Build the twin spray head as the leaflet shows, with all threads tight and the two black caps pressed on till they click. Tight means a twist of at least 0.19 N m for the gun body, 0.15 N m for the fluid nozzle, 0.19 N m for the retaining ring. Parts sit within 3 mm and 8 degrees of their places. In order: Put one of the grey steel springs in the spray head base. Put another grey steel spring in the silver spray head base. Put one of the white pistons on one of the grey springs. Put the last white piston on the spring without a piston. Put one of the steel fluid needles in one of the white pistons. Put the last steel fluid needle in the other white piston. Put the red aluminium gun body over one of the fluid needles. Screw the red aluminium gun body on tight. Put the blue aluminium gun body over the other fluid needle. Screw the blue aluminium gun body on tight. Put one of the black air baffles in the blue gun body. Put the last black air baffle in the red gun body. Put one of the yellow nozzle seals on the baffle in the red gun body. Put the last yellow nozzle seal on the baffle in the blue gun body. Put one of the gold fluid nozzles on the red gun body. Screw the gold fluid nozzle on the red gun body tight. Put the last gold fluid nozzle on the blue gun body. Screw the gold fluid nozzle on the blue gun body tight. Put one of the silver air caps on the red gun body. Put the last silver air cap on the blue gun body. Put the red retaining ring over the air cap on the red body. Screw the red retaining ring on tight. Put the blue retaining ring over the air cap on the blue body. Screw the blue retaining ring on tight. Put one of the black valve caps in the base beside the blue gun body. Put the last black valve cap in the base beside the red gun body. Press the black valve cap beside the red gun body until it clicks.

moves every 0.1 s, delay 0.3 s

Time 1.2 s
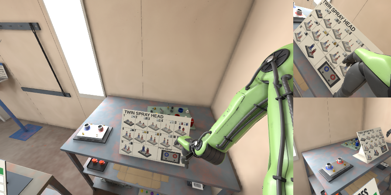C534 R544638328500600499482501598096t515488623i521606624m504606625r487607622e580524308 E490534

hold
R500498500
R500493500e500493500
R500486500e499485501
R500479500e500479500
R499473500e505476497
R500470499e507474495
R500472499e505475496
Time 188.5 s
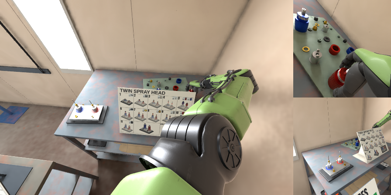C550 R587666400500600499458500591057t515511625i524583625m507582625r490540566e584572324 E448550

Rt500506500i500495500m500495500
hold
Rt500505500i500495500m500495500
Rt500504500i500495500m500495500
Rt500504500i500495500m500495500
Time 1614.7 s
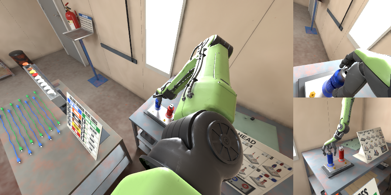C550 R523666382491600499492500600060t515509624i524585626m506585625r490542561e560553344 E448550

R499500500500484493500
R498499500500484495500
R500499500500484498500
R501500499500484500500
R500501499501484500500
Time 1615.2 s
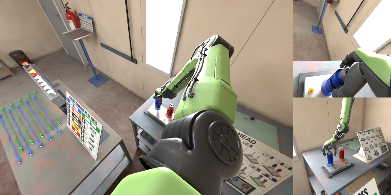C550 R523666382498600499477501597061t515509624i524585626m506585625r490540566e561553343 E448550

R499501500502484499500
R499502500501484499500
R499501500499484499500
R500501500498484501500
R501500500498484502500
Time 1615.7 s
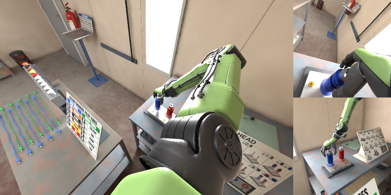C550 R523666382501600500450500587061t515509624i524585626m506585625r490541566e571559337 E448550

R501499499499485502500
R500498499501485501500
R499498499503484500500
R500498499504484499500
R500498498505484498500
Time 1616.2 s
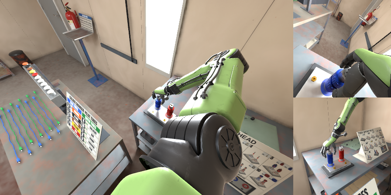C550 R523667382500600498428501569061t515509624i524585626m506585625r490541566e573561335 E448550

R500499498505485497500
R500499498506485497500
R500499499506485498500
R500499499503490499500
hold
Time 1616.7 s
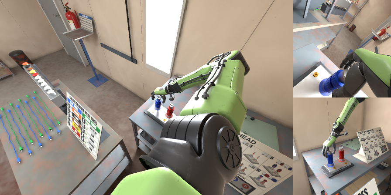C550 R523666382502600506411499546061t515509624i524585626m506585625r490541566e574562335 E448550

hold
hold
Rt500506500i500496499m500495500
hold
Ri500495500m500495500
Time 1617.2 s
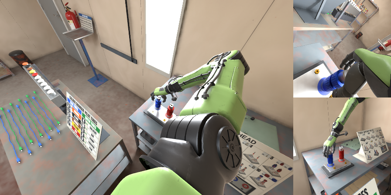C550 R523666381503599511405499533061t515509624i524585626m506585625r490541566e574561335 E448550

Rt499504500i500495500m500495500
Rt499504500i500495500m500495500
Ri500495500m500496500
Rt500504500i500496500m500496500
Rt500504500i500496500m500496500
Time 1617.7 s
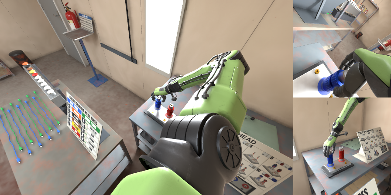C550 R523666381503599511406499533047t515515624i524578625m506578625r490541566e574561335 E448550

Rt500504500i500496500m500501500
Rt500499500i500499500m500501500
Rt501504500m500497500
Rt501509499i499497500m500495499r500500498
R500500500499503500500t501512498i499495499m500494499r500500497
R500500501497510501500
R500500502495515502500t501512498i500494499m500493499r500500497
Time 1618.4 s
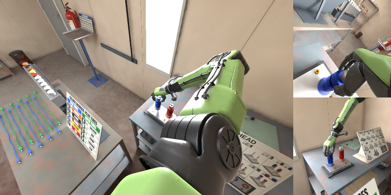C550 R523666381503599511406499533040t515519625i524574625m506575625r490541566e574561335 E448550

R500501502494516503500m500493498r500500497
R500501502495516502500
R500502501495516502500r500500497
R500502501496516502500
R500502501497516501500
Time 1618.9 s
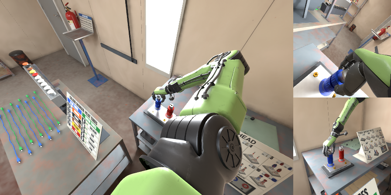C550 R523666382501600503414499551038t515520624i524572625m507574625r490541561e574561335 E448550

R500502501499516499500m499495499r500501498
R500503500501516498500
R500502499502516498500
R500501499501516499500t502513498r500501499
R501500500500516501500
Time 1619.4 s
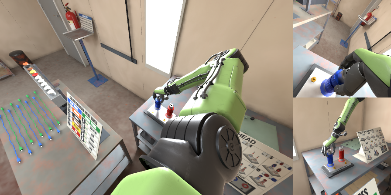C550 R523667383500600499432501573038t515519624i524572625m506573625r490541557e573560336 E448550

R501499500499516502500
R501498500499516501500
R500499500499516499500
R499500500500516500500t501510498r499501499
R500500500500516502500t500508498i499495499m501496499
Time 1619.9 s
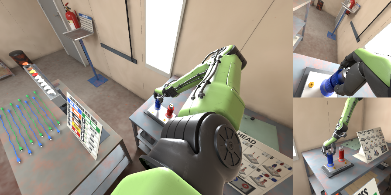C550 R523666382500600499456501590038t515520624i524573625m506574625r490542556e571559337 E448550

R501500500500516504500t501509498
R501499500500516506500
R501500500500513507500t501509499r500500501
hold
Rt501505500i499498500m500498500
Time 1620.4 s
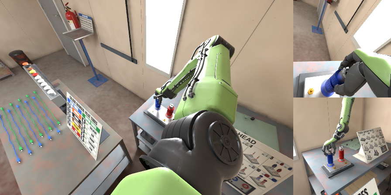C550 R523666382496600499483500599039t515519624i524573625m507574625r489543555e561553343 E448550

Rt500500499i500499500m500499500r500500499
Rt500498500i500501500m500501500
Rt500497500i500503500m500503500
R500500499t500497500i500504500m500504500
Rt500493500i500509500m500508500r500499503
Rt500493500i500509500m500508500r501497506
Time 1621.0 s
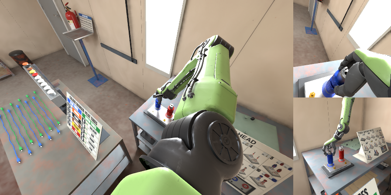C550 R523666382491600499492500600042t515517624i524574626m507575625r489543555e561553343 E448550

Rr501497507
Rr500498506
Ri499501500r500500505
R499500500500497498500
R499500500500491494500
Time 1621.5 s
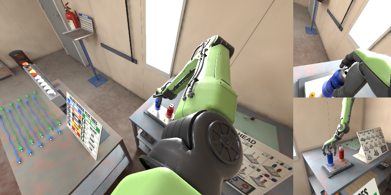C550 R523666382491600499491500600060t514510624i524584626m507584625r490540562e561553343 E448550

R498500500500486493500r500500501
R499500500500484494500
R500499500500484497500
R501500500501484500500
R500501499501484501500
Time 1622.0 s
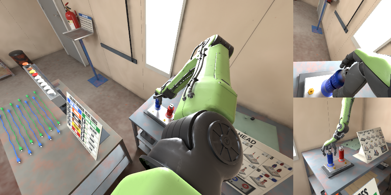C550 R523666382498600499478501597061t515509624i523585626m507585625r490540566e560553343 E448550

R499501499501484499500
R499501499501484498500
R499501500500484498500
R500502500499484500500
R501501500498484502500
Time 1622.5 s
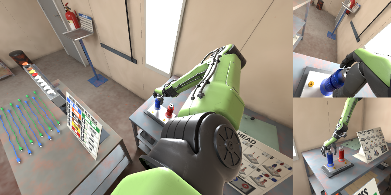C550 R523666382501600500451501587061t515509624i523585626m507585625r490540566e570558338 E448550

R501499500499484503500
R501498500500484502500
R500498499502484500500
R499499499503485499500
R499498499505485498500
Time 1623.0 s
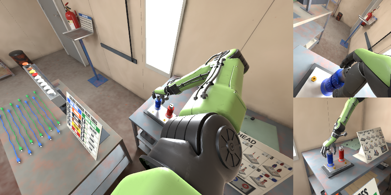C550 R523667382500600499428501569061t515509624i523585626m507585625r490540566e573561335 E448550

R500499499505484497500
R500499498506484497500
R500499498506484498500
R500499498504488499500
R500499499502494499500
